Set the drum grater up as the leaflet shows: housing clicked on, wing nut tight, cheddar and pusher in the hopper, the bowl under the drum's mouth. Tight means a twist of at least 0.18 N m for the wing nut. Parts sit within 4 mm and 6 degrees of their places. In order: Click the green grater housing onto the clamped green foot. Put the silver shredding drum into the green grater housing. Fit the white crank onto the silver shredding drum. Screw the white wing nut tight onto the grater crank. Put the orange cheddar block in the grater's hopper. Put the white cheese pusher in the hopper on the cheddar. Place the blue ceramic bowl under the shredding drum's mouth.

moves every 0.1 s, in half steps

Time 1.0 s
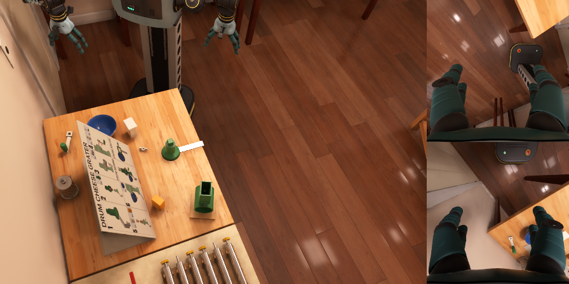C559 R373766523500600501597500475112t519434631i519566631m481566631r481434631e328744575 L529754524503600497403503525112t519566631i519434631m481434631r481566631e554710598

R500500502 L500498502
R498496502 L500496502
R498486502e500488500 L498486502e500486498
R498472502e500472500 L498472502e500472500
R500456502e500456500 L499456504e500456500
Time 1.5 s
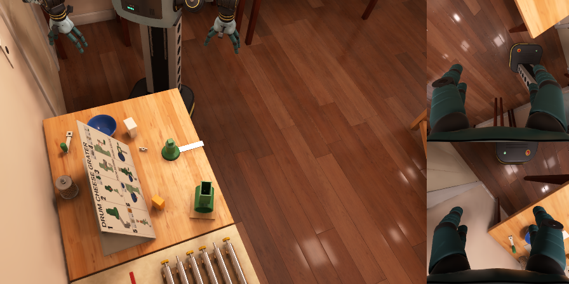C559 R373765523500600501597500475112t519434631i519566631m481566631r481434631e328742575 L529753523503600497403503525112t519566631i519434631m481434631r481566631e554708598

R500440502e502444498 L499440504e500446498
R501430504e504438497 L501430504e500442498
R500430502e502438498 L500430502e499440496
R498434502e502440498 L500434502e500440498
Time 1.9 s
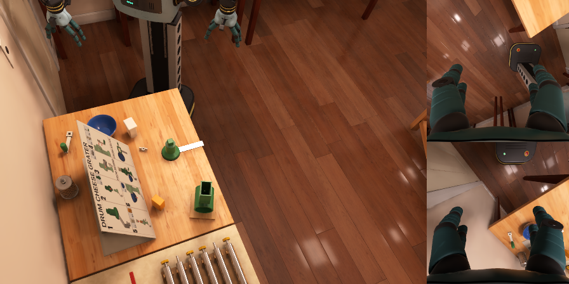C559 R373755523500600501597500475112t519434631i519566631m481566631r481434631e328734574 L529743524503600497403503525112t519566631i519434631m481434631r481566631e554700598

R498438502e500442500 L498438502e500440498
R498442502e500444500 L498442502e500442498
R501446504e500446500 L498446502e502444498
R501446504e500444500 L500446502e502444498
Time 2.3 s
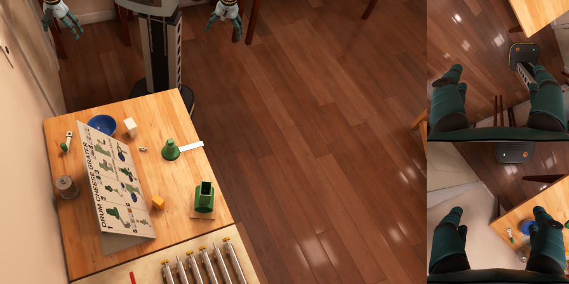C559 R373746523500600501597500475112t519434631i519566631m481566631r481434631e328725574 L529734524503600497403503525112t519566631i519434631m481434631r481566631e554691598

R501444504e500444500 L500444502e502442500
R498440502e500440500 L500440502e500440500
R498440502e500442500 L499440504e500440500
R498440502e500440500 L499438504e500440500
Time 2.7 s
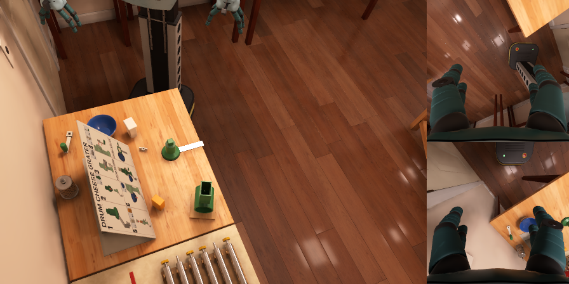C559 R373737523500600501597500475112t519434631i519566631m481566631r481434631e328716574 L529725523503600497403503525112t519566631i519434631m481434631r481566631e554682598

R498440502e500440500 L499438504e500440498
R500440502e500440500 L500440502e500440498
R500448502e498444500 L500448502e502442498
R500460502e498454502 L500462502e502450500
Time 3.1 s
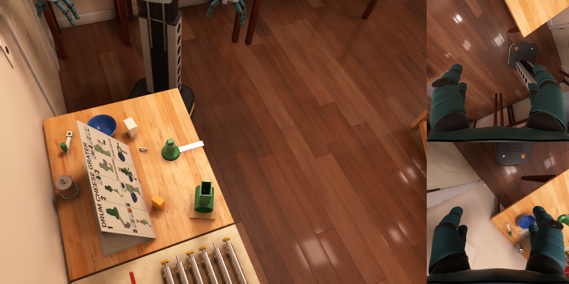C559 R373728523500600501597500475112t519434631i519566631m481566631r481434631e328707574 L529717524503600497403503525112t519566631i519434631m481434631r481566631e554673598

hold
hold
hold
L498496502
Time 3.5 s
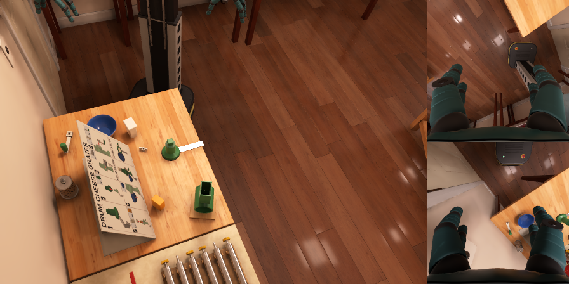C559 R373726523500600501597500475112t519434631i519566631m481566631r481434631e328704575 L529714523503600497403503525112t519566631i519434631m481434631r481566631e554669598

hold
hold
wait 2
B500503499
B500508498
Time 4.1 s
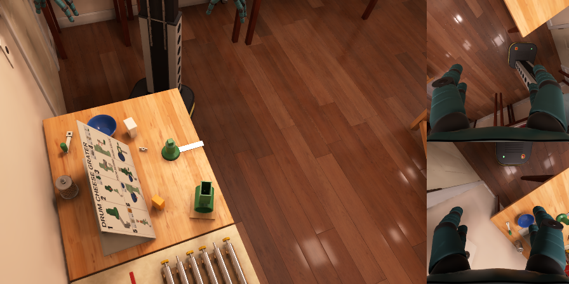C559 R373726523500600501597500475112t519434631i519566631m481566631r481434631e328704575 L529714523503600497403504525112t519566631i519434631m481434631r481566631e554669597

B500514497
B499520496
B499526495
B499531494
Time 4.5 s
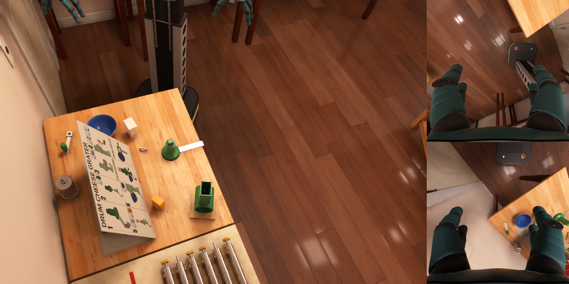C559 R381726522500600501596500474112t519434631i519566631m481566631r481434631e335704574 L536714520503600497404504526112t519566631i519434631m481434631r481566631e561669595

B500536493
B499541491
L502500502 B499546490
B499550490
